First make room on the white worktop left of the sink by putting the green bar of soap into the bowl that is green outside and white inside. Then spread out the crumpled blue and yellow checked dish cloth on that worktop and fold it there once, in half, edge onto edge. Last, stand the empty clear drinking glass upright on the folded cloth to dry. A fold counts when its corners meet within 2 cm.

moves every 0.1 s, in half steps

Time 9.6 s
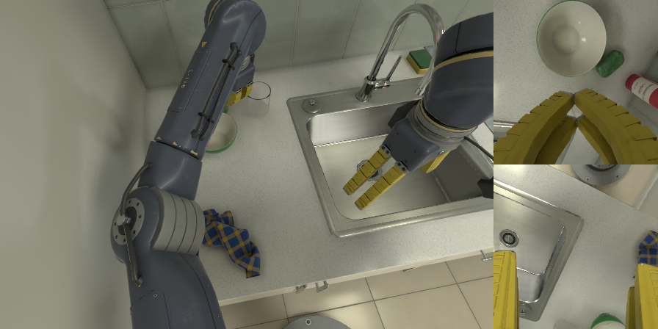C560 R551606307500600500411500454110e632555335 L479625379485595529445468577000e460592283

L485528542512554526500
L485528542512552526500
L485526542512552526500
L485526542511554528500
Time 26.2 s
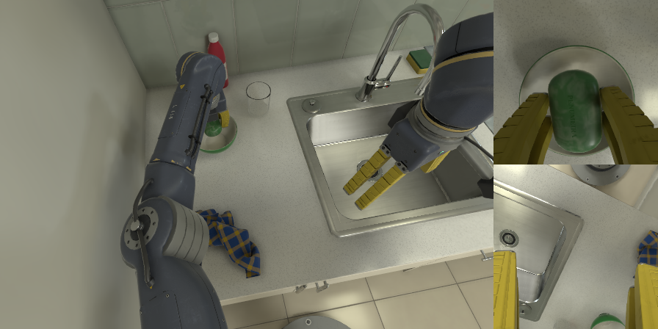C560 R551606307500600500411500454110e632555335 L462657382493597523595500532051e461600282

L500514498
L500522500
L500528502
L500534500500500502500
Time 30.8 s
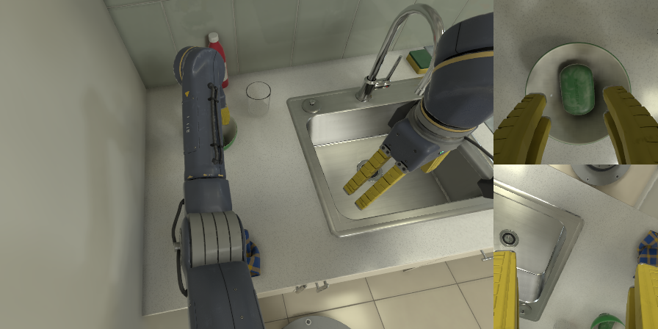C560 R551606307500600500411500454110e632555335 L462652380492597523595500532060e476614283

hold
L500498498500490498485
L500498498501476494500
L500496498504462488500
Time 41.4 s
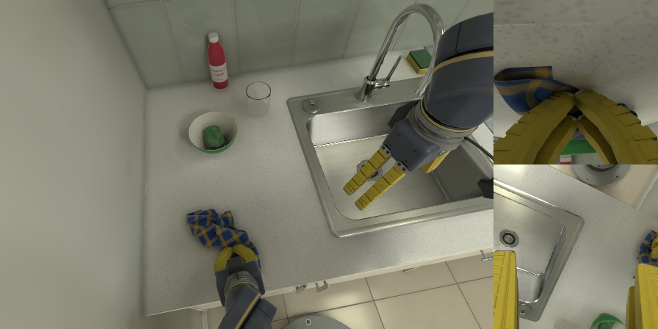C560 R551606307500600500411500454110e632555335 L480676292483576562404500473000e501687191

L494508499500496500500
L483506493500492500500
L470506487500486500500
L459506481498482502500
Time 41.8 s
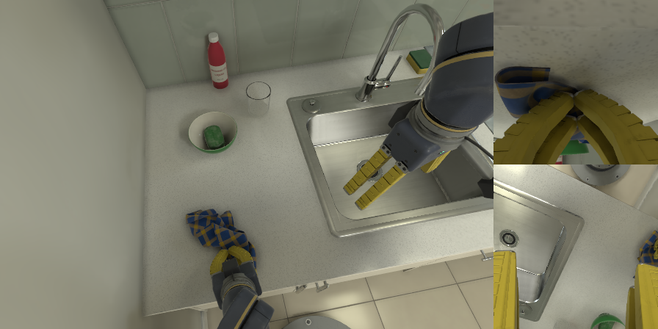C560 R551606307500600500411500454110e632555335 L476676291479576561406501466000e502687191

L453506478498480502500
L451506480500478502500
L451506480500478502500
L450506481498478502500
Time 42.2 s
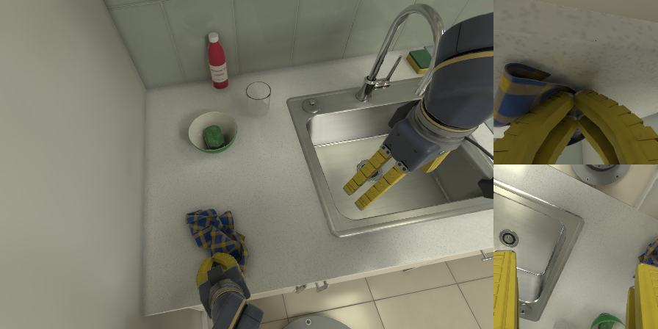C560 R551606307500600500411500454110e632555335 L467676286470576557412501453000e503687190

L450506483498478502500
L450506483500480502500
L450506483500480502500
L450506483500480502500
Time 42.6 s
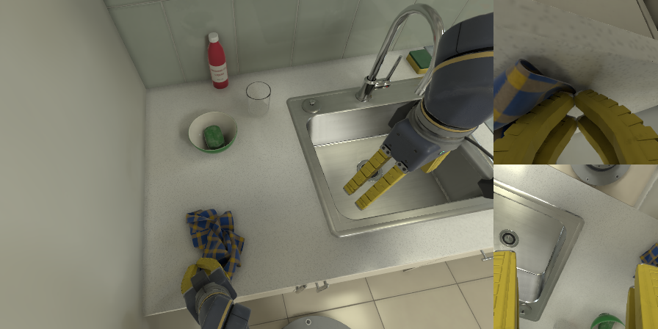C560 R551606307500600500411500454110e632555335 L457676283462576552420501440000e504687192

L454506484498480502500
L462506487498484502500
L473506491500490502500
L483506495500494502500
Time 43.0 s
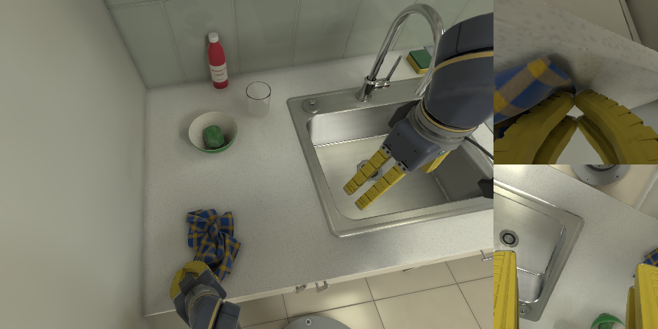C560 R551606307500600500411500454110e632555335 L451676281458577548426501433000e504687193

hold
hold
hold
Re503486496
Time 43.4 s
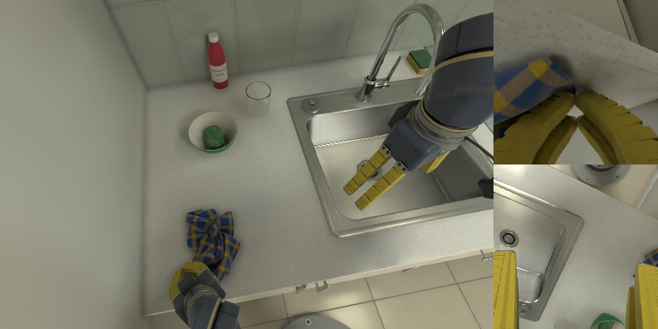C560 R551606307500600500411500454110e632555335 L451676281457577548427501432000e504687194

Re506462491
Re507442485
Re507436481
Re506436479
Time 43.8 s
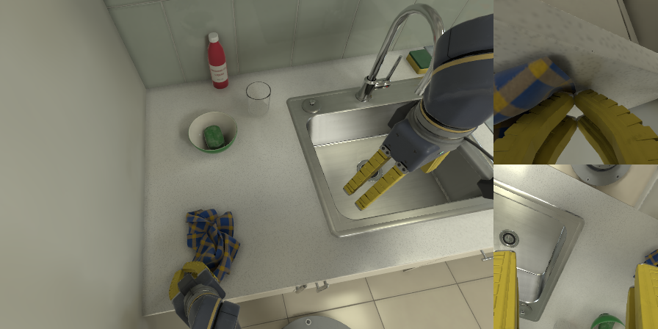C560 R551606307500600500411500454110e633544332 L451676281457577548427501432000e504687194

Re502436476
Re500434474
Re497434471
Re493436470
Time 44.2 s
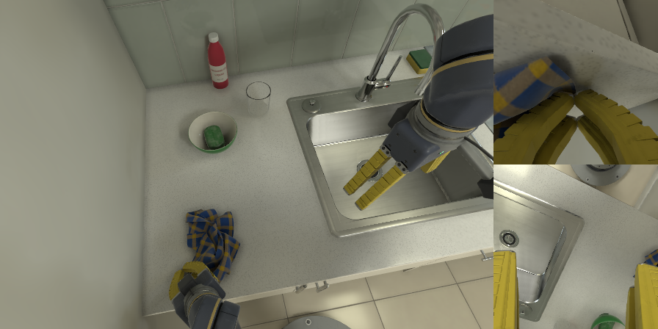C560 R551606307500600500411500454110e633530327 L451676281457577548427501432000e504687194

Re491436468
Re488436465
Re484436463
Re489454472
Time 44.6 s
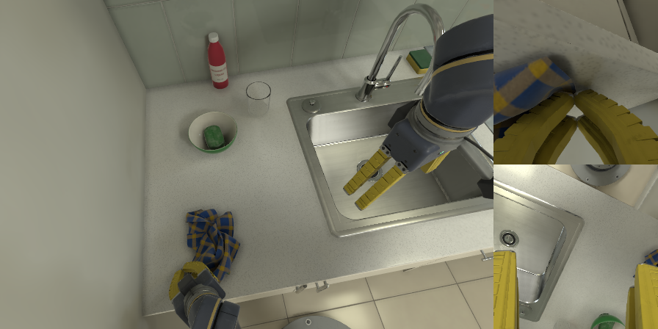C560 R551606307500600500411500454110e630516319 L451676281457577548427501432000e504687194

hold
hold
hold
R489510504499512504460
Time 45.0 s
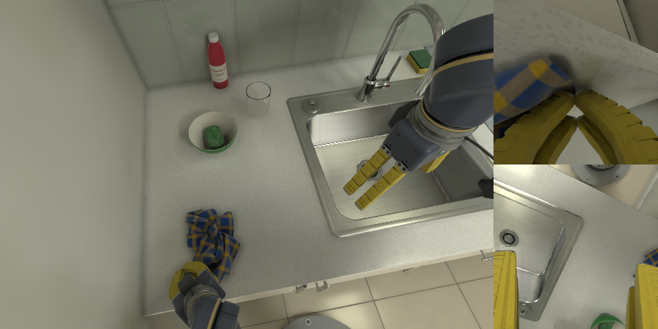C560 R551606307500600500411500455110e630514318 L451676281457577548427501432000e504687194

R476520508499524506460
R463532512498536510460
R455540515500548514500
R448546518499556518460e476530522
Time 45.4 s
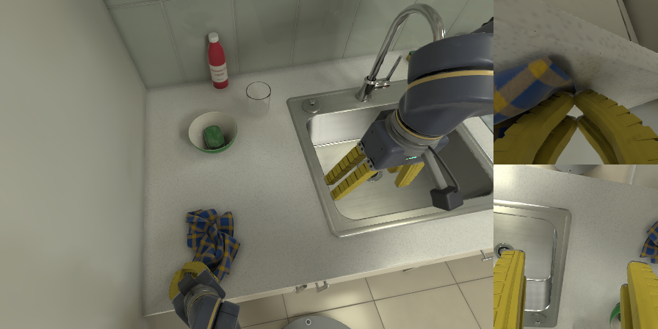C560 R544612309493600500403493479099e626519322 L451676281457577548427501432000e504687194

R444548519499558518460e470532521
R442550519499560518460
R442550519499562518460
R436552518495560519460
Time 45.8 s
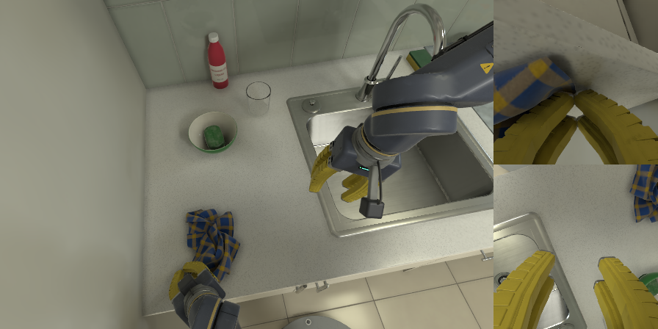C560 R530624313480598505406480529039e618527327 L451676281457577548427501432000e504687194

R429556514491558519460
R419564511483554517468
R408568507476552520500
R400570505472550522500
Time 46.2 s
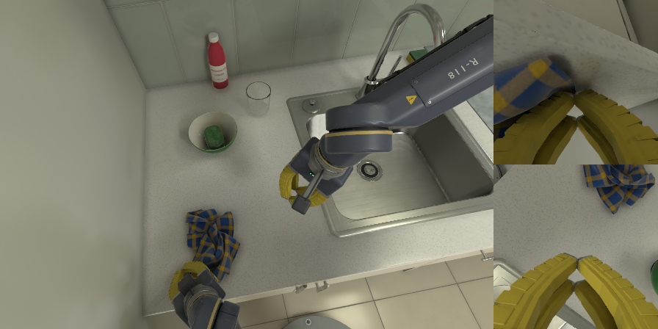C560 R514636315471596502425476562000e607543333 L451676281457577548427501432000e504687194

R398572505468548521500e450606522
R396572505468548521500e451610516
R396572503468548521500
R400570503470546519500
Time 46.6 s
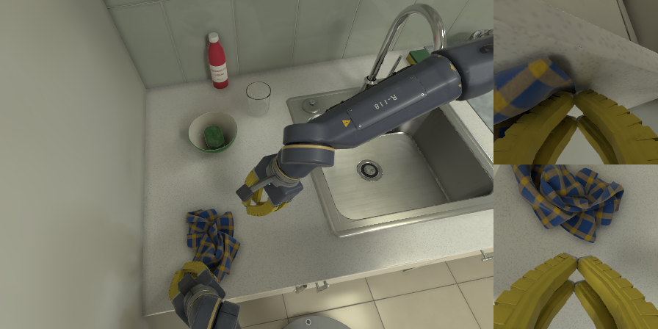C560 R490654315456589491459489591000e596567337 L451676281457577548427501432000e504687194

R410564503473542518500
R427550502479534517500
R447534503486526512500
R471518503493514507500
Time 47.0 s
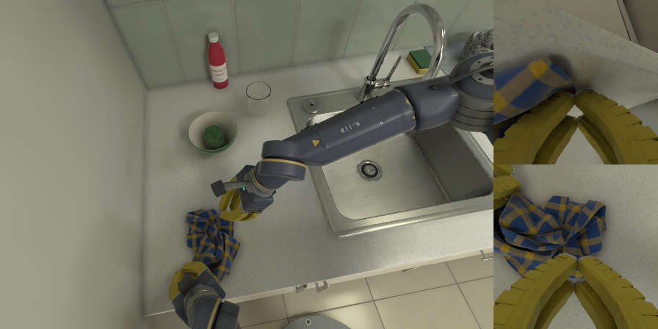C560 R476663316446584489481500598000e588585335 L451676281457577548427501432000e504687194

L498506500
hold
hold
R496510499
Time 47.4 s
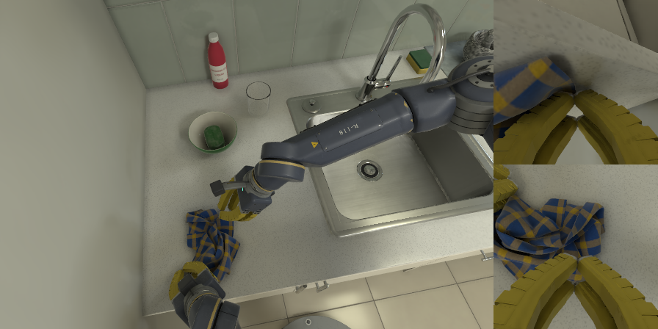C560 R475664316445583490482500598000e588587335 L451676281457577548427501432000e504687194

R494520501
R490530500
R489536502502500502500
R490538500
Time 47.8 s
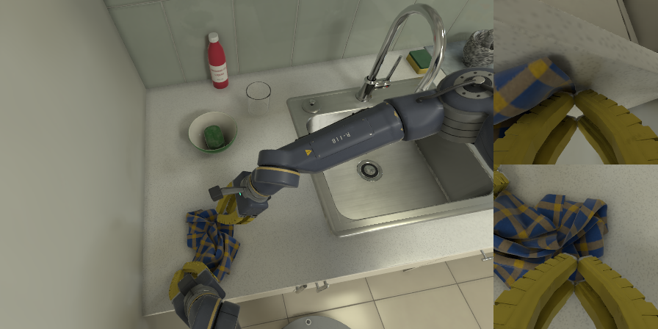C560 R473670316445583490482500598000e586591334 L451676281457577548427501432000e504687194

R494534501
R496526499
R498518500
hold
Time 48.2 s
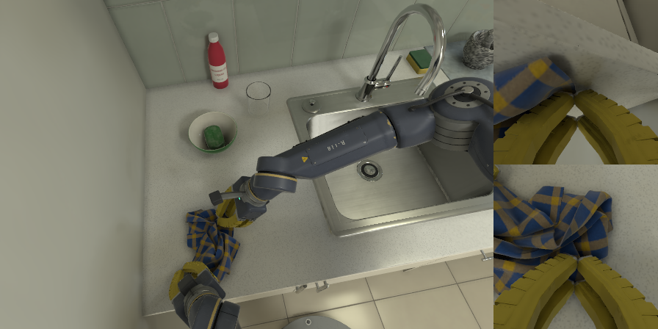C560 R472676316444583490482500598000e585596333 L451676281457577548427501432000e504687194

hold
hold
R500502500
hold
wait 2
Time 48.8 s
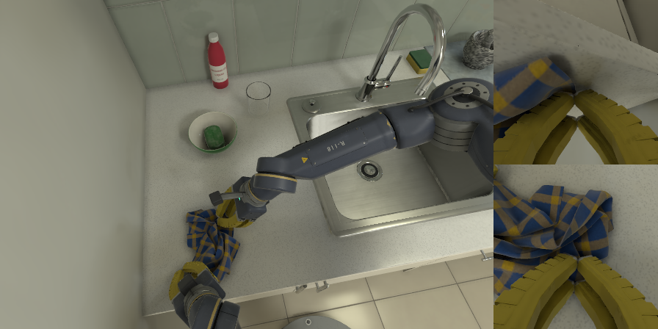C560 R472676316444583490482499598000e585596333 L451676281457577548427501432000e504687194

R505502505500504498500
R514502511500510498500
R527502519501518496500
R536502524499524496500
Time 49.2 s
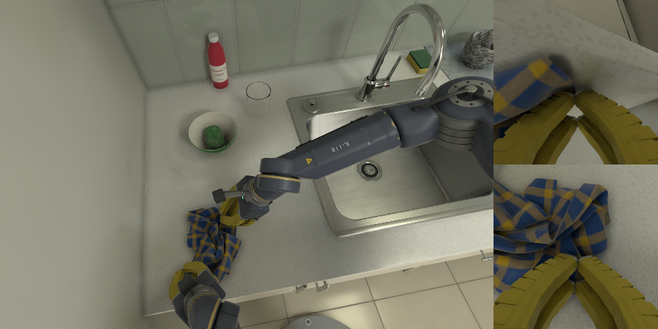C560 R476676318445584494489499599000e587595334 L451676281457577548427501432000e504687194

R540502527499526494500
R542502527501526494500
R541504531501528494500
R541504531499530494500
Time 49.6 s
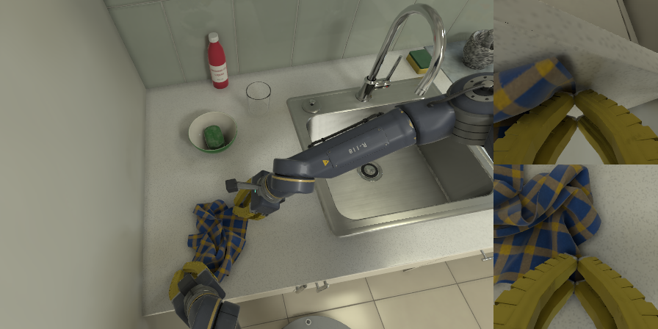C560 R484676324448586505509500600000e594595335 L451676281457577548427501432000e504687194

R539504531499530494500
R539504531499530496500
R536504528499526496500
R531504523499522496500
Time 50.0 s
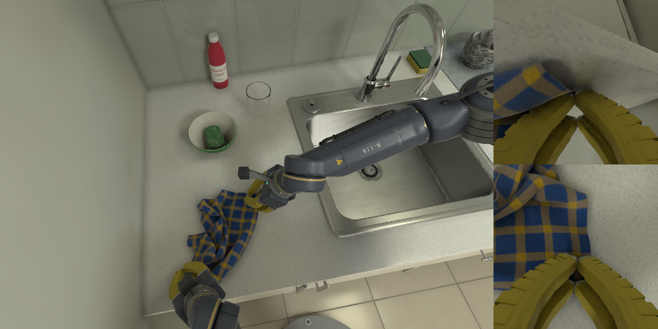C560 R493677331454587515531500595000e600595336 L451676281457577548426501432000e504687194

R519504517501514496500
R509504508500506498500
hold
hold
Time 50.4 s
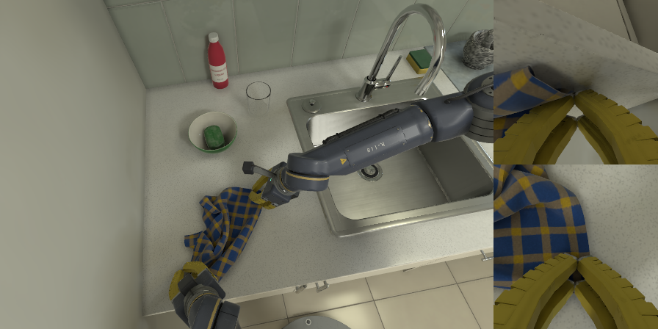C560 R495677333456588518537500593000e601595336 L451676281457577548426501432000e504687194

hold
R498498498 L500494502500506500500
R498492498500496500500 L503480505498514500500
R498484500502494502500 L509466508498524502500
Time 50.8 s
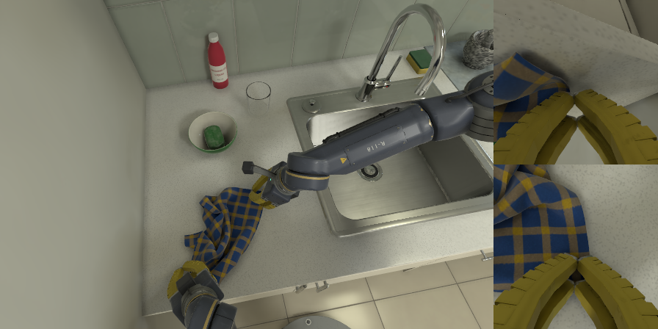C560 R495676333456588517536500593000e601595337 L451673281460577550422500438000e503687195

R500478500502492502533 L518460511498534500536e484496532
R500480498501490504500 L530466515498544500500e479496529
R498484498501490506500 L539476521498552500500e478496523
R500488500501490506500 L549486522498558500500e473496516
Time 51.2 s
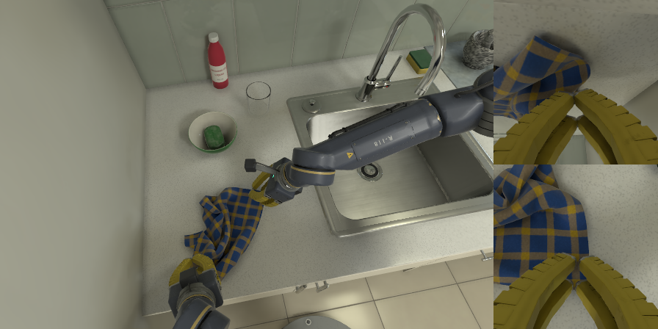C560 R495672333451586515529500596009e604593337 L458667285479578559405499468000e499686201

R498490500501488506500 L553492523498560500500e464496510
R498492498501488506500 L555496523498562500500
R500494498501488506500 L555498523498562498500
R500494500501488506500 L553498523498560498500
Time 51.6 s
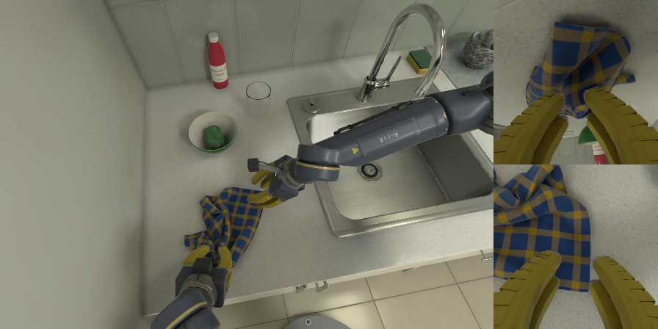C560 R495670332446584511521500598034e607593337 L470666290507579561401499513027e490685202

R500494500501490504500 L549498520500556498500e408484495
R500496498501492504500 L540498515500544498500
R498498498501494504500 L527500509498532498500
L517498507
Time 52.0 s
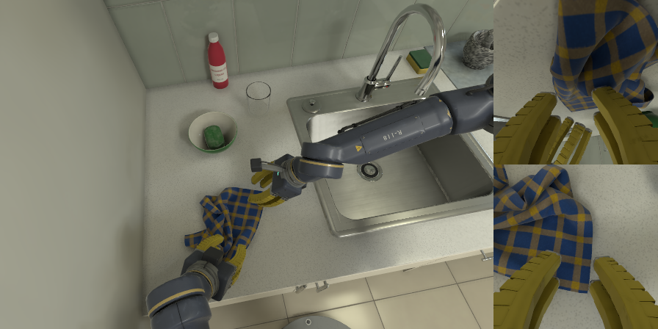C560 R495669332443582509515500599034e609593337 L478665293524579556409499541037e475682202

L504502503500506498500
R500498500
L500500500
hold
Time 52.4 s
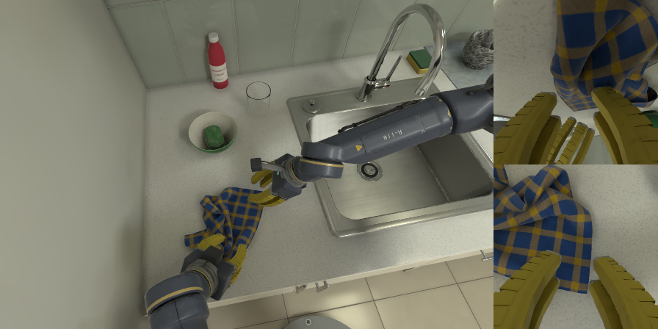C560 R495669332443582509515500599034e610593337 L478666293526579556409500542037e474682202

hold
hold
R496508499
R490516496500504500500
R488524496
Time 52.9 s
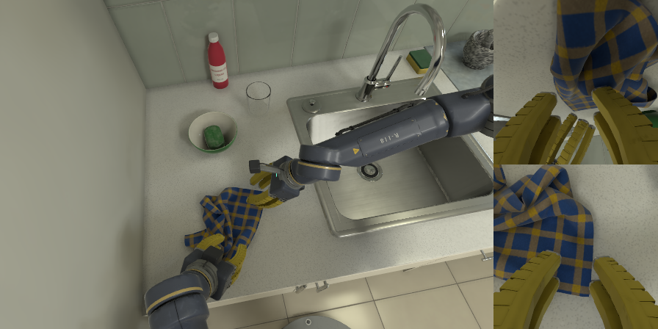C560 R494671332443582510517500599034e609594337 L478666293526579556409500542037e474682202

R492526497498504500500
R496526497
R498518500
R500510500
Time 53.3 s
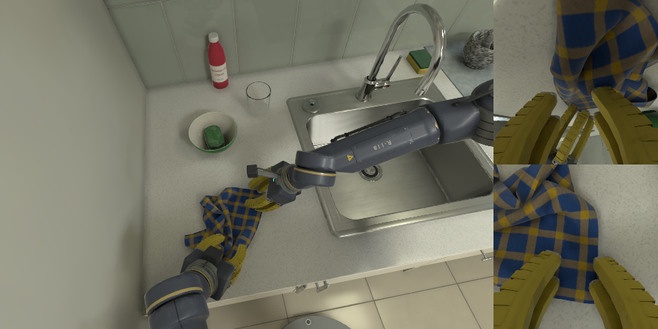C560 R493676331444582510518501598034e607599336 L478666293526579556409500542037e474682202

hold
hold
R500502500
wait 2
R498504500
